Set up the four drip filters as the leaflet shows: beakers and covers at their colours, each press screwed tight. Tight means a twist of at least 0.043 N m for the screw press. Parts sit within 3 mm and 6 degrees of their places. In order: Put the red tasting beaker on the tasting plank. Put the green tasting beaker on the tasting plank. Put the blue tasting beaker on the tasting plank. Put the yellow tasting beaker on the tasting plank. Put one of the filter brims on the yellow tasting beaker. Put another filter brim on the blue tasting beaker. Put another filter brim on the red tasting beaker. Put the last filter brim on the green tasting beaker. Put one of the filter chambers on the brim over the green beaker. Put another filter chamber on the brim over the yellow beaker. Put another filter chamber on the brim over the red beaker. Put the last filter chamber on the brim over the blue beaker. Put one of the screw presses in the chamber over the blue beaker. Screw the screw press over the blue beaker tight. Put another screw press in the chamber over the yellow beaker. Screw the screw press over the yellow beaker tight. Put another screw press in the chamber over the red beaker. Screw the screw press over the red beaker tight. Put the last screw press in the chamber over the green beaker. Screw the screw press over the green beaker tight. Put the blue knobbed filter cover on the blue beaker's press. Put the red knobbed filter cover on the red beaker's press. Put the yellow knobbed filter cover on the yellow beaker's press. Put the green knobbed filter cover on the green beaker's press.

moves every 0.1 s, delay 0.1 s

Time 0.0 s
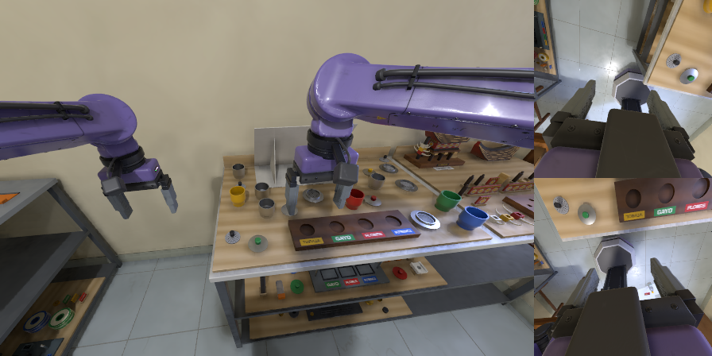C535 R524567319500600500598501519094e591516267 L431580328500600501598500518094e421512247

hold
R500498500 L500498500
R500494500e500494500 L500494500e500494500
R500487500e500487500 L500487500e500487500
R500480500e500479500 L500480500e500479500
R500473499e500474500 L500473500e500474500
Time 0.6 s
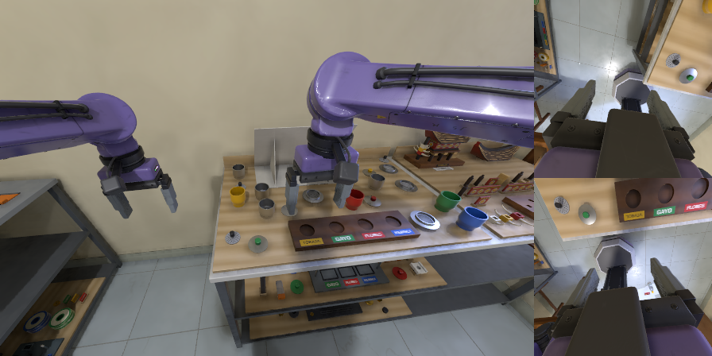C535 R524566319499600500598501519094e591516267 L431579328500600501598500518094e421512246

R500467499e499471499 L500467500e501471499
R500466500e499470499 L500466500e501471499
R500468500e499471499 L500468500e500471499
R500471500e499471500 L500470499e500472500
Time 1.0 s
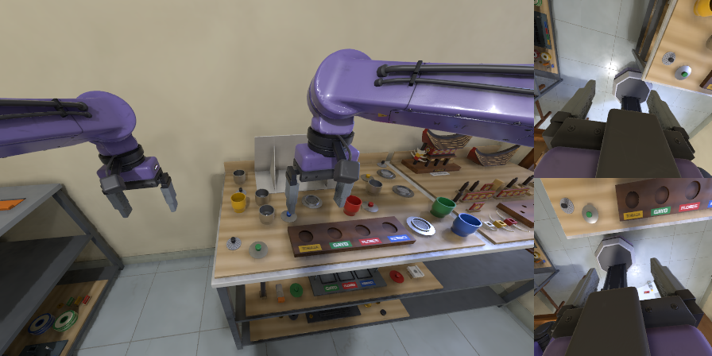C535 R524565319499600500598501519094e590516266 L431578328500600501598500518094e422512246

R500471500e500472500 L500471500e500472500
R500471500e500472500 L500471500e500472500
R500472500e500472500 L500473500e500472500
R500473500e500472500 L500473500e500472500
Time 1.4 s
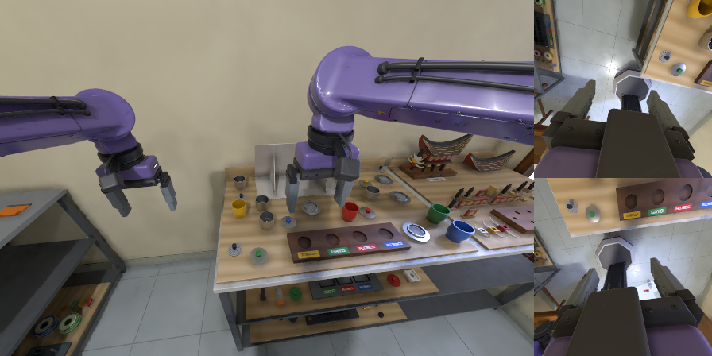C535 R524565319500600500598501519094e590516266 L431578328500600501598500518094e422512246

R500473500e500472500 L500473500e500472500
R500472500e500472500 L500472500e500472500
R500472500e500472500 L500472500e500472500
R500472500e500472500 L500472500e500472500
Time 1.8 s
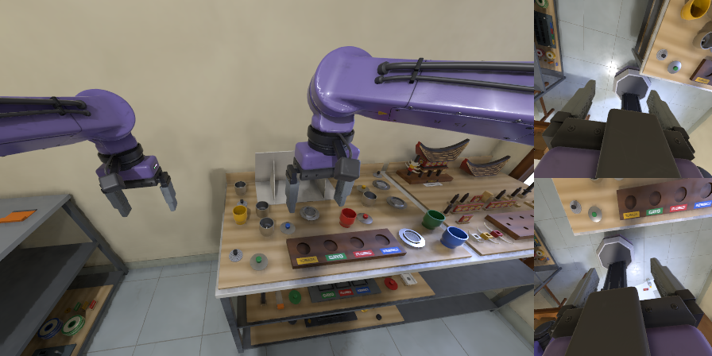C535 R524565319499600500598501519094e590516266 L431578328500600501598500518094e422512246

R500472500e500472500 L500472500e500472500
R500473500e500472500 L500473500e500472500
R500473500e500472500 L500473500e500472500
R500475500e501473501 L500475499e499472500
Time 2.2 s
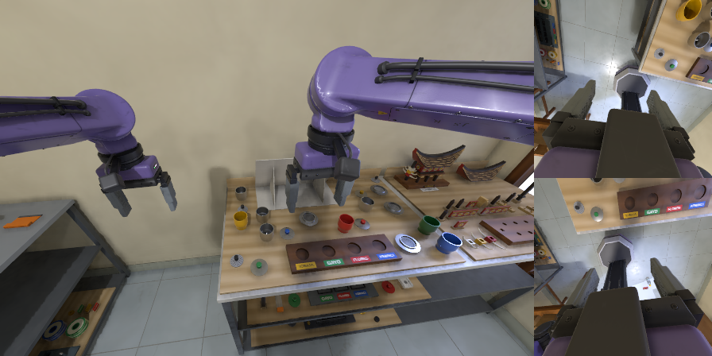C535 R524565319499600500598501519094e590516266 L431578328500600501598500518094e422512246

R500479500e502475502 L500479499e499474501
R500486500e502482502 L500486500e499481501
L500493500
R500498500
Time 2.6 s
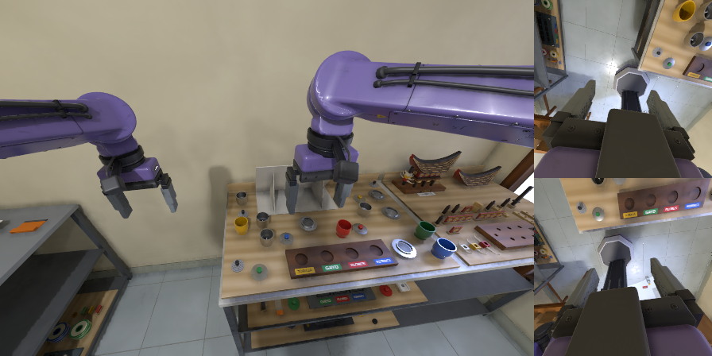C535 R524566319500600500598500519094e591516267 L431579328500600501598500518094e421512247

hold
hold
hold
B500500499
B499500494
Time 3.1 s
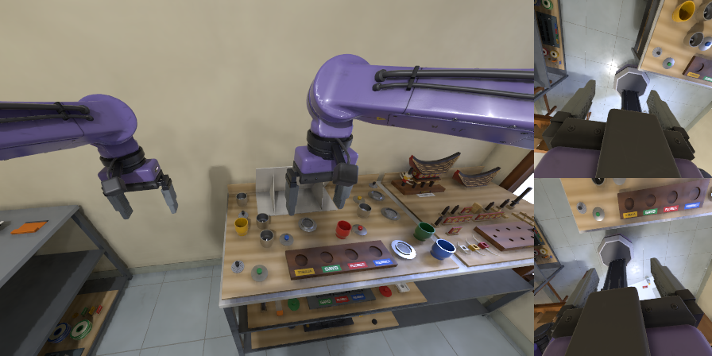C535 R524567319500600500598501519094e591516267 L431580328500600501598500518094e421512247

B499500487
B498500479
B497500472
B496500466
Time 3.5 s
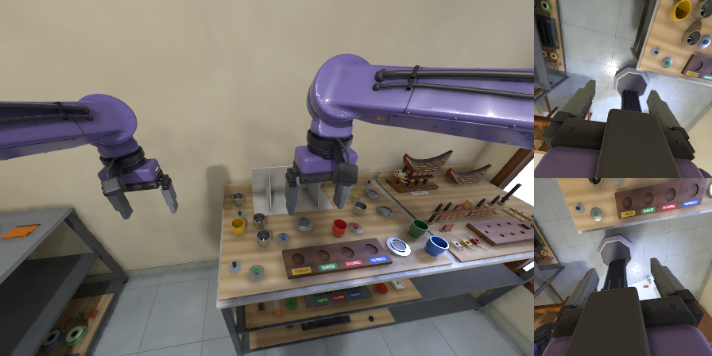C535 R524567319500600500598500519094e591516267 L431580328500600501598500518094e422512247

R502499499 L501499500 B495500459
B495500453
L501500500 B494500447
B494500442
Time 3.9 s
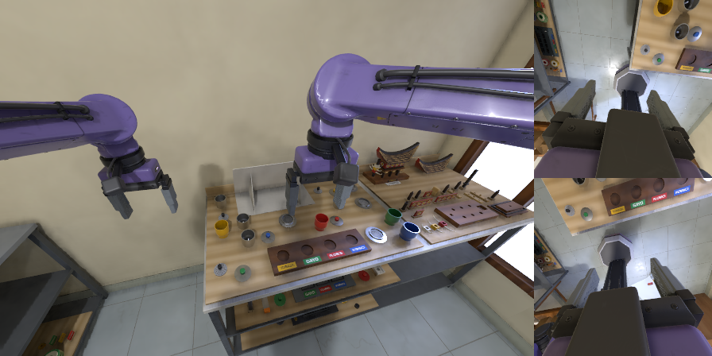C535 R525567319500600500598501519094e591516267 L431580328500600501598500518094e422512247

B493500436
L501499500 B492500431
B491501426
L501499500 B491501422
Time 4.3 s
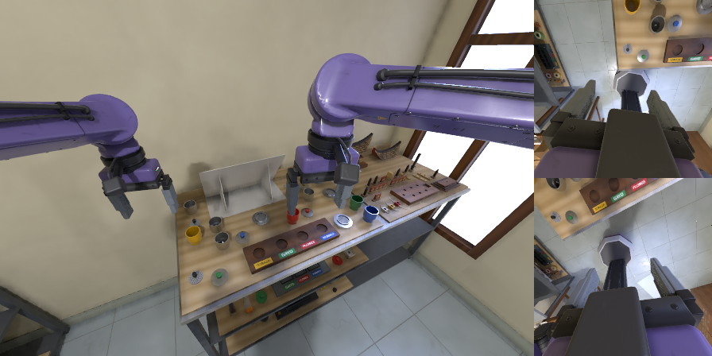C535 R525567319500600500598501519094e591516267 L431580328500600501598500518094e422512246

R501500499 B491501419
B491501417
B491501414
B490501411
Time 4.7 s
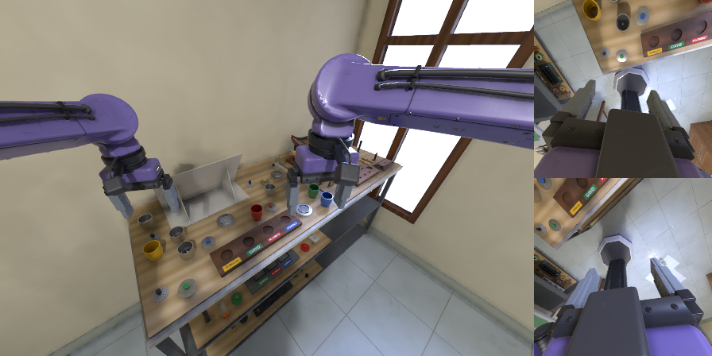C535 R525567319499600500598501519094e591516267 L431580328500600501598500518094e422512247

B490501410
B490501410
B490501410
B490501409
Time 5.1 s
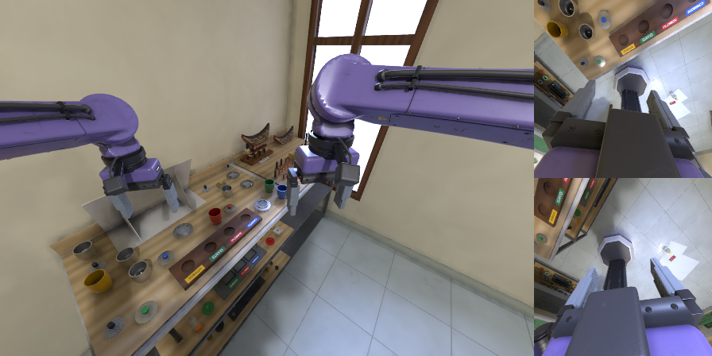C535 R525567319499600500598501519094e591516267 L431580328500600501598500518094e422512247

B490501410
B490501412
B490501414
B491501417
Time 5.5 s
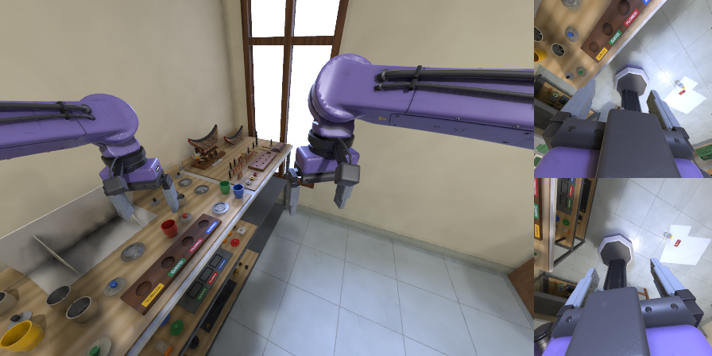C535 R525567319499600500598501519094e591516267 L431580328500600501598500518094e422512247

B491501420
B492501424
B492501427
B493501432
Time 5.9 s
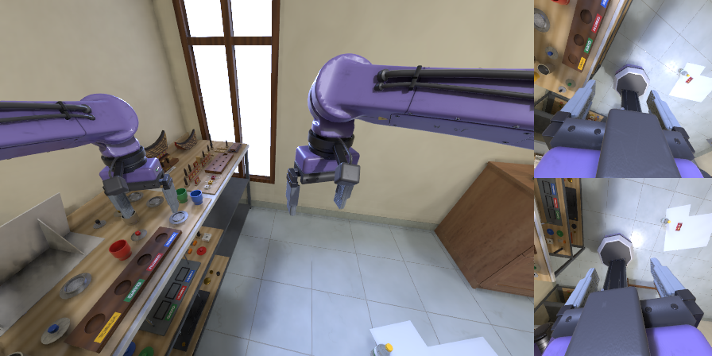C535 R525567319499600500598501519094e591516267 L431580328500600501598500518094e422512247

B493501437
B493501443
L499500499 B494501448
B495500454
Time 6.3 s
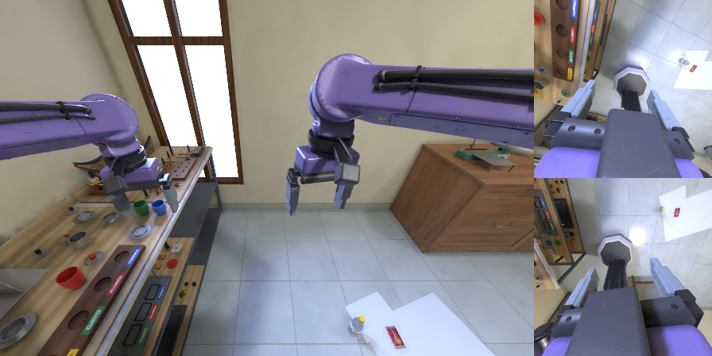C535 R525567319499600500598501519094e591516267 L431580328500600501598500518094e422512247

B496500461
R498500500 B496500467
L499500500 B497500474
B498500480
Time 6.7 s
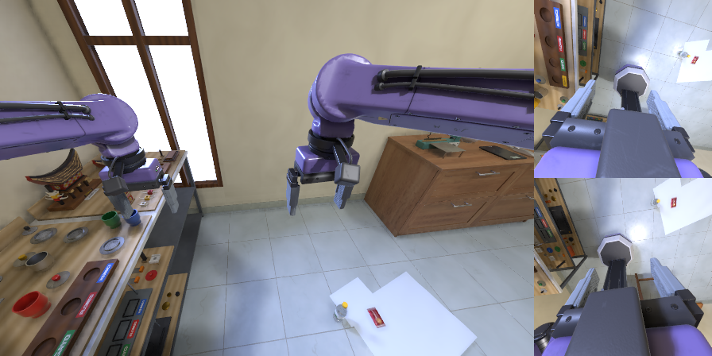C535 R525567319499600500598501519094e591516267 L431580328500600501598500518094e421512247

B499500488
R499500501 L498500500
R499500501 B504500503
B512500511
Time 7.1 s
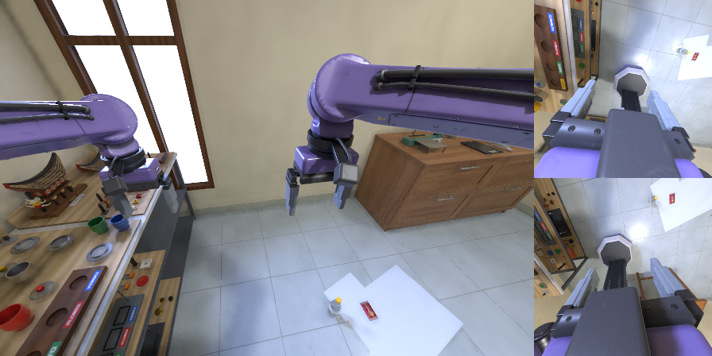C535 R524567319499600500598501519094e591516267 L431580328500600501598500518094e421512247

B522501520
L499502503 B530501527
L498503503 B538501534
R498501503 L498502502 B546502540
